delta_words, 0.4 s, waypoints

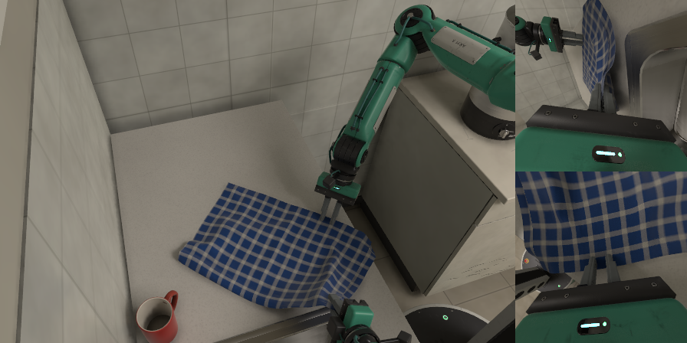R 204 955 670, -20 90 -38, -90 -1 44, 18. L 175 881 391, -21 51 84, -22 81 -55, 3. Camera 973, 1 75 66, 100 -1 0

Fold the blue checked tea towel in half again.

R right 12 down 4 near 6 tipaway 0 open 1 L right 0 tipleft 1 open 3
